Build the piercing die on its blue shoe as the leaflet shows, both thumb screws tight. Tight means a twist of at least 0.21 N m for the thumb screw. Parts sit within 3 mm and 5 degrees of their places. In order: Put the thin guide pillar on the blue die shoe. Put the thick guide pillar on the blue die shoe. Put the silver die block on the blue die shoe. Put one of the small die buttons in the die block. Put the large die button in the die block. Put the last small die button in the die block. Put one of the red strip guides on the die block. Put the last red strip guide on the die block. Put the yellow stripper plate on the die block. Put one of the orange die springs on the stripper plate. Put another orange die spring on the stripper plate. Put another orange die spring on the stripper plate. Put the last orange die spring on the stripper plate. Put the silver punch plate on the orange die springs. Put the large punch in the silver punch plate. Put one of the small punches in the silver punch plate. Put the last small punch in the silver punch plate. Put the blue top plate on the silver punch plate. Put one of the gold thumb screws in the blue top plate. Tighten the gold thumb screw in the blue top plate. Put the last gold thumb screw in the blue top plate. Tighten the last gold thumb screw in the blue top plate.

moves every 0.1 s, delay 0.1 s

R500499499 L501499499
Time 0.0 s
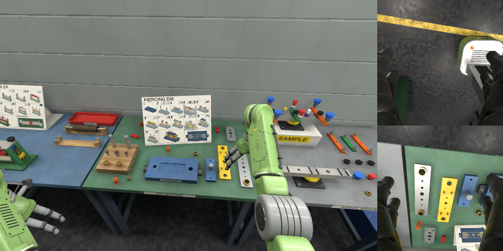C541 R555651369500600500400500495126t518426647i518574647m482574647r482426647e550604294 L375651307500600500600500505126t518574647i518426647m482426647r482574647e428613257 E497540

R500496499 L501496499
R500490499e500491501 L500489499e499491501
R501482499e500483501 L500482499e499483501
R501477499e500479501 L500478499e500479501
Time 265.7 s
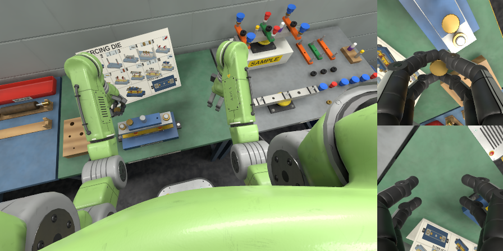C568 R529664351500600500449500414061t518462646i518538647m482538647r482462647e540620276 L427663339500600499462499407000t519503646i518492646m482493646r482505646e440627268 E487567

L552494506501495500500
L553497499500495499500
L551499493500495499500
L544502488501496499500
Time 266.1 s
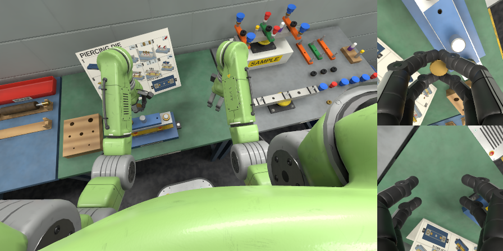C568 R529664351500600500449500414061t518462646i518538647m482538647r482462647e539620276 L449661339499600500469499405000t519503646i518492646m482493646r482505646e447626268 E487567

L535505486501497499500
L524506489
L515505492
L507503496
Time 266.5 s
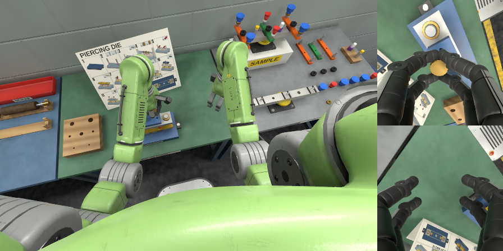C568 R529664351500600500449500414061t518462646i518538647m482538647r482462647e539620277 L461664335500600501472500404000t519503646i518492646m482493646r482505646e450629264 E487567

Le500482495
hold
hold
L500499498500499500500
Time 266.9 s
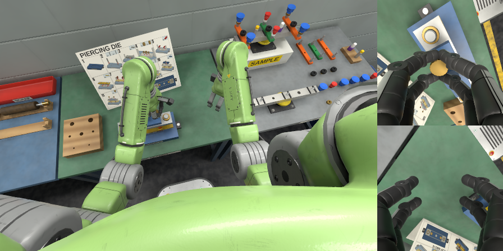C568 R529664351500600500449500414061t518462646i518538647m482538647r482462647e540620276 L462664335500600500472500404000t519503646i518492646m482493646r482505646e450630264 E487567

hold
L499500499500500500500
L499502499
L499504499
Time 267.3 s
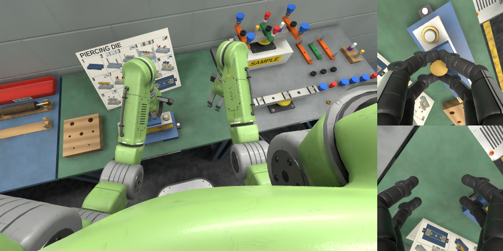C568 R529664351500600500449500414061t518462646i518538647m482538647r482462647e539620276 L462665335500600500472500404000t519503646i518492646m482493646r482505646e450630264 E487567

L500504499
L500502499
L500502498
L500502499
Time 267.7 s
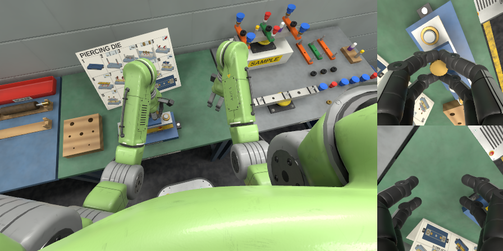C568 R529664351500600500449500414061t518462646i518538647m482538647r482462647e540620276 L462666335500600500472500404000t519503646i518492646m482493646r482505646e450631263 E487567

L500503499
hold
hold
hold
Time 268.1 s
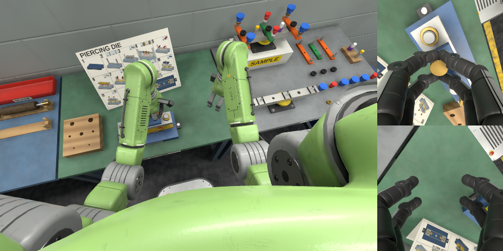C568 R529664351500600500449500414061t518462646i518538647m482538647r482462647e539620276 L462667335500600500472500404000t519503646i518492646m482493646r482505646e450632263 E487567

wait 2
L499500498
L498500498
hold
Le499489499
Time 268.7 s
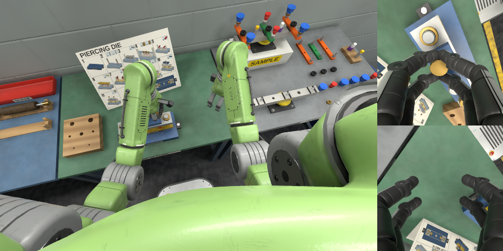C568 R529664351500600500449500414061t518462646i518538647m482538647r482462647e539620276 L461668335500600500472500404000t519503646i518492646m482493646r482505646e450632263 E487567

Le499489499
Le499489499
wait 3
L500503499
L500506499
L500506500
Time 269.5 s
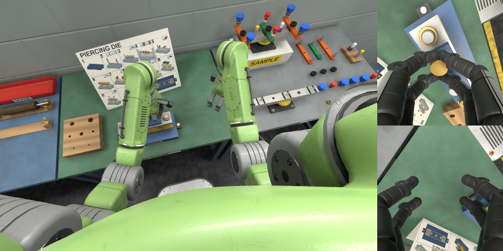C568 R529664351500600500449500414061t518462646i518538647m482538647r482462647e540620276 L461669335500600500472500404000t519503646i518492646m482493646r482505646e450633263 E487567

L501505500
L500504499
L500503499500504500500
L500501499500523500500
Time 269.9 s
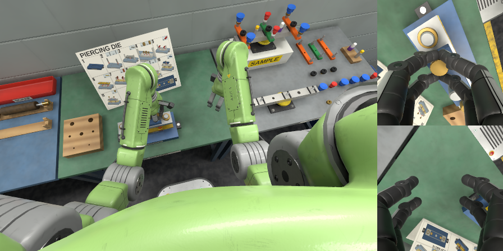C568 R529664351500600500449500414061t518462646i518538647m482538647r482462647e540620277 L461671335500600500470500405000t519503646i518492646m482494646r482505646e450634263 E487567

L500500500500544500500
L500500500500554500500
L500500499500556500500
L500500499500556500500
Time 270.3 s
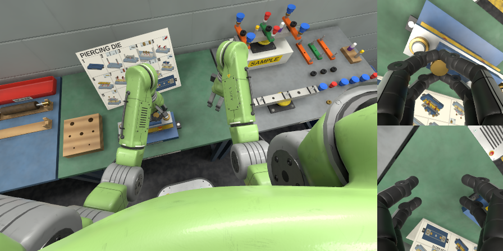C568 R529664351500600500449500414061t518462646i518538647m482538647r482462647e540620277 L461671335500600500414500448000t519503646i518492646m482494646r482505646e450632263 E487567

L500500499500556500500
L500500499500555500500
L500500499500555500500
L501500499500556500500
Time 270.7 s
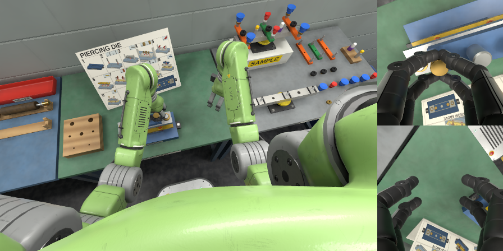C568 R529664351500600500449500414061t518462646i518538647m482538647r482462647e540620277 L461671335500600499404500527000t519503646i518492646m482494646r482505646e450629262 E487567

L500500499500556500500
L500500498500555500500
L500501498501556500500
L500500498501556500500
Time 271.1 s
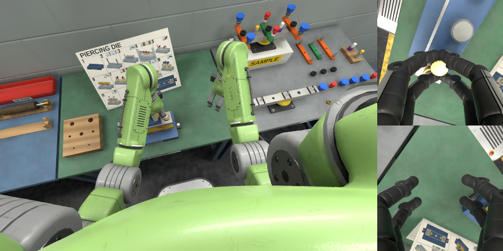C568 R529664351500600500449500414061t518462646i518538647m482538647r482462647e539620276 L461671335500600500456500590000t519503646i518492646m482494646r482505646e450626261 E487567

L500500498500555500500
L500500499500556500500
L500500498500556500500
L499500498500556500500
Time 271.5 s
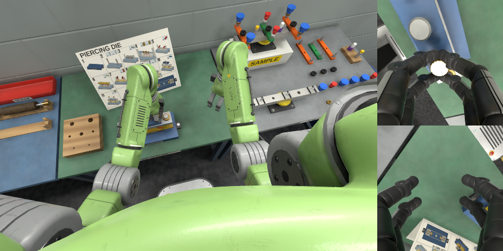C568 R529664351500600500449500414061t518462646i518538647m482538647r482462647e539620276 L462671335500600500536500593000t519503646i518492646m482494646r482505646e450623260 E487567

L499500499500555500500
L499500499500555500500
L499500499501556500500
L499500499501556499500r500484492
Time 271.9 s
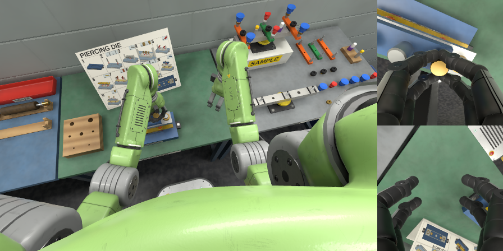C568 R529664351500600500449500414061t518462646i518538647m482538647r482462647e539620277 L461671335499600500593501537000t519503646i518492646m482494646r482505646e449620260 E487567

L499501499500555500500
L499501499500555500500t499495496i500510495m500509495r500491495
L499500499500552500500t499506499i500500499m500498499r500503499
L499500499500533500500t499513500i500492500m500490501r500511501
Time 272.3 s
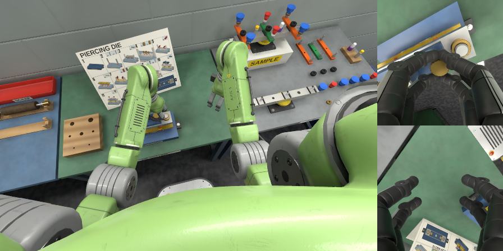C568 R529664351500600500449500414061t518462646i518538647m482538647r482462647e539620277 L461671335500600500591500459000t519505646i518492646m482493645r482506645e449616259 E487567

L499500499500512500500t499513501i500490501m500489501r500511501
L500500499500502500500t499511501i500490501m500489502r500511501
Lt500503501i500495501m500495501r500505501
L500499499i500499500m500499500r500501500
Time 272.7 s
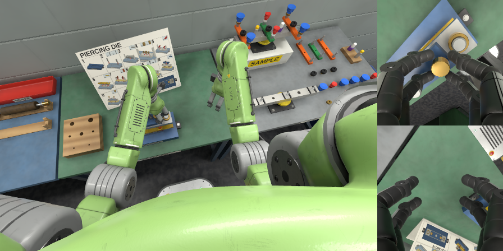C568 R529664351500600500449500414061t518462646i518538647m482538647r482462647e540620276 L461672335500600500586500449021t518519647i518482647m482482647r482518647e450616259 E487567

Lt500498500i500501500m500501500
L500499499500488500500
L500499499500466500500
L500499499500450500500
L499500499500445500500
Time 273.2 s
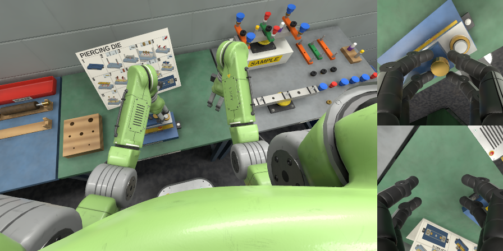C568 R529664351500600500449500414061t518462646i518538647m482538647r482462647e539620276 L461671335500600500598500480018t518517647i518483646m482484646r482518646e450618259 E487567

L499500499501444500500
L500500499501444500500
L500500498500444500500
L500499499500444500500
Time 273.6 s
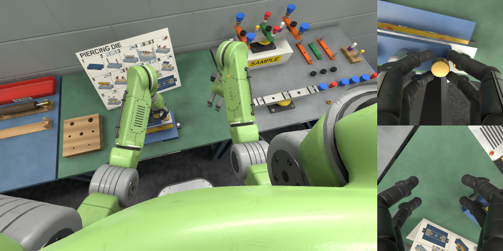C568 R529664351500600500449500414061t518462646i518538647m482538647r482462647e540620277 L461672335500600500581500558017t518517647i518484646m482483647r482518646e450621260 E487567

L500500499500444500500
L500499499500444500500
L500499499500444500500
L499499499500445500500
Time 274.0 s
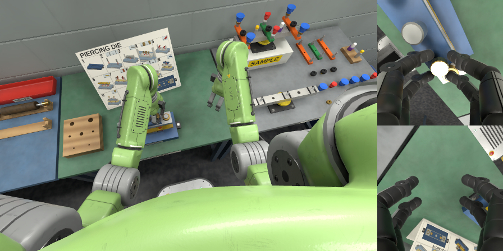C568 R529664351500600500449500414061t518462646i518538647m482538647r482462647e539620276 L461672335500600500511500599018t518517647i518483646m482483647r482518646e450625260 E487567

L500499499500445500500
L500500499500444500500
L500500499500444500500
L500499499500445500500
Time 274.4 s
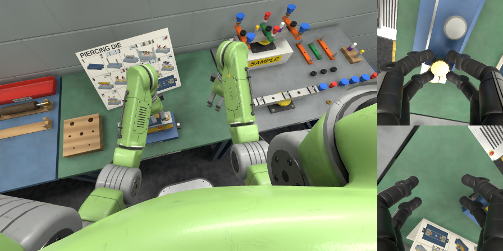C568 R529664351500600500449500414061t518462646i518538647m482538647r482462647e539620276 L461672335500600500434500575018t518517647i518483646m482483647r482518646e450628261 E487567

L500499499500445500500
L500500499500444500500
L500500499500444500500
L500499499500445500500
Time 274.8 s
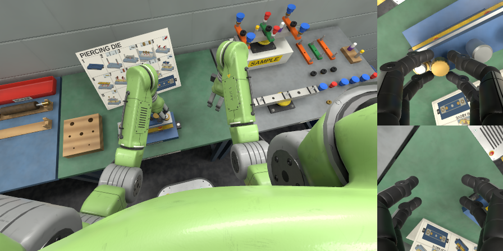C568 R529664351500600500449500414061t518462646i518538647m482538647r482462647e539620276 L461672335500600500400500503018t518517647i518483646m482483647r482518646e450631262 E487567

L499499499500445500500
L499500499500444500500
L500500499500444500500
L500500498500444500500
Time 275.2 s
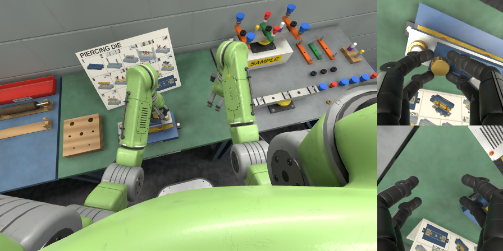C568 R529664351500600500449500414061t518462646i518538647m482538647r482462647e539620276 L461672335500600500430500428018t518517647i518483646m482483647r482515646e450634263 E487567

L500499498500445500500
L499499499500445500500
L499499499500444500500
L500500499501444500500
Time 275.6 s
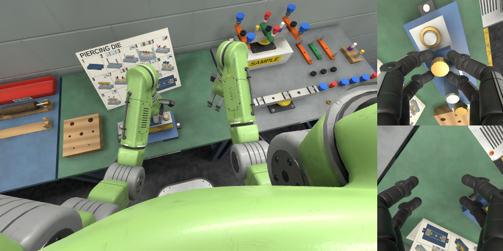C568 R529664351500600500449500414061t518462646i518538647m482538647r482462647e540620276 L461672335500600499505499400018t518517647i518483646m482483647r482517646e450636264 E487567

L500499499501445500500t500495500i500504500m500505500r500496500
L500499499500445500500
L500499499500457500500t500495500i500505500m500505500r500496500
L500500499500479500500t500495500i500505500m500505500r500496500
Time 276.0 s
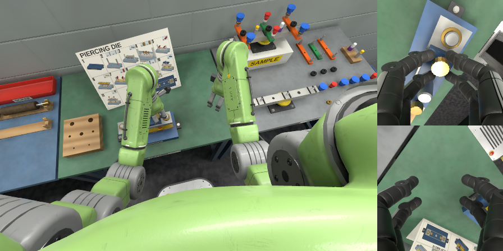C568 R529664351500600500449500414061t518462646i518538647m482538647r482462647e539620276 L461672335500600500576500435010t518513647i518486646m482487647r482514646e450637264 E487567

L500499499500494500500t500495500i500505500m500505500r500496500
Lt500494500i500505500m500505500r500496500e499496498
Lt500500499i500505500m500500499r500500501
Lt500498499i500501500m500503499r500499500
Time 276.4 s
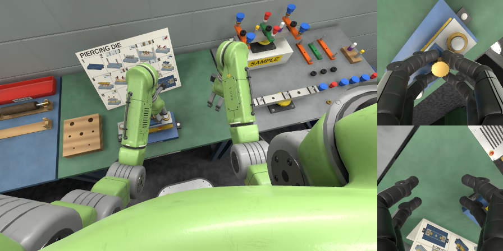C568 R529664351500600500449500414061t518462646i518538647m482538647r482462647e539620276 L461672335500600500583500444001t518508647i518491647m482490648r482511647e450636264 E487567

Lt500494497i500506497m500509496r500493497
L500500498500513500500t500489496i500512494m500515494r500487494
L500499498500535500500
L500499498500551500500m500513494r500488495
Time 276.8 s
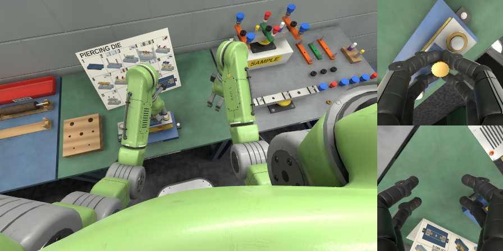C568 R529664351500600500449500414061t518462646i518538647m482538647r482462647e540620276 L461672335500600500574500432000t519505646i518493646m482493646r482508646e450636263 E487567

L500499499500556499500t499491496i500513494m500513494r500488495
L500499499500556499500t499490495i500515493m500515493r500487494
L500499499500556500500r500486494
L500499499500556500500t499490495m500515492
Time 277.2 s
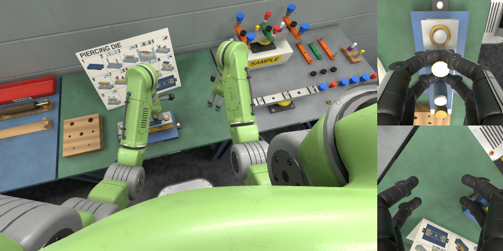C568 R529664351500600500449500414061t518462646i518538647m482538647r482462647e540620276 L462672335500600500501500400000t519505646i518493646m482495646r482507645e450634263 E487567

L500499498500556500500i500516492
L499499498501556500500
L499499499500556500500
L499499499500556500500
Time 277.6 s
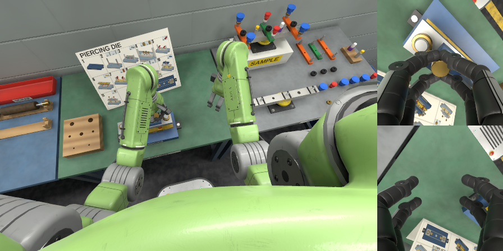C568 R529664351500600500449500414061t518462646i518538647m482538647r482462647e539620276 L461672335500600500426500433000t519505646i518493646m482495646r482507645e450632262 E487567

L499499499500556500500
L499499499500556500500
L499499499500556500500
L499499499500556500500
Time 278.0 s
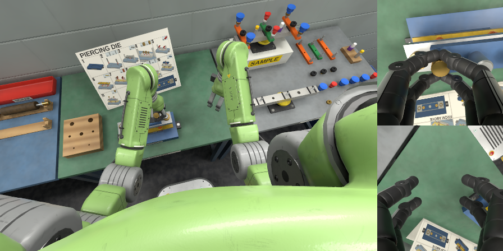C568 R529664351500600500449500414061t518462646i518538647m482538647r482462647e539620276 L461672335500600499400500509000t519505646i518493646m482495646r482507645e450629262 E487567

L499499499500556500500
L499499499500556500500
L499499499501557500500
L499499499501557499500
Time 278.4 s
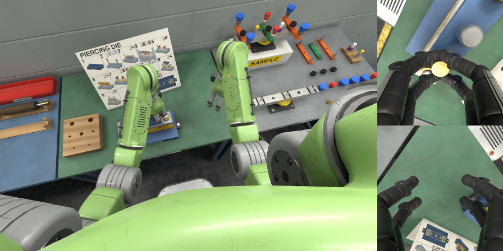C568 R529664351500600500449500414061t518462646i518538647m482538647r482462647e539620277 L461672335500600499440500580000t519504646i518493646m482495646r482507645e450626261 E487567

L499499499500556500500
L499499500500556500500t499490495r500486493
L500499500500556500500
L500499499500556500500
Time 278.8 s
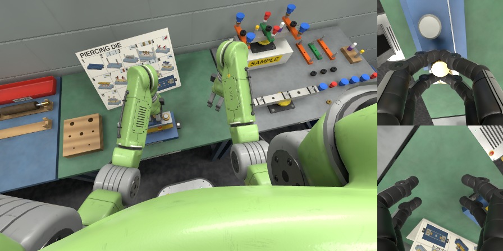C568 R529664351500600500449500414061t518462646i518538647m482538647r482462647e539620277 L461672335500600499519501598000t519504646i518493646m482495646r482507645e450623261 E487567

L500499499500556500500
L500499499500556500500
L500499499501557499500
L500499499500557499500
